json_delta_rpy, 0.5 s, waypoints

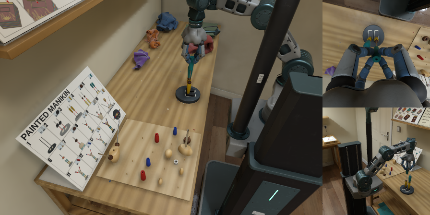R 229 412 245, 1 -1 -100, -84 55 -1, 22, tips 0 -21 157, 21 0 157, 0 20 158, -20 0 157. Base. Camera -670 307 758, 70 20 -68, 28 -96 0

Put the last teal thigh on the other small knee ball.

{"arm": {"position": {"x": -0.6, "y": -1.0, "z": -18.0}, "rotation": {"roll": 0.0, "pitch": 0.1, "yaw": 0.0}, "grip": 0.05, "thumb": {"thumb_x": 0.0, "thumb_y": 6.9, "thumb_z": -2.8}, "index": {"index_x": -11.8, "index_y": 0.0, "index_z": -5.8}, "middle": {"middle_x": 0.0, "middle_y": -12.1, "middle_z": -5.3}, "ring": {"ring_x": 11.7, "ring_y": 0.0, "ring_z": -5.0}}, "base": {"forward": 0.0, "left": 0.1, "turn_left": 0.0}}
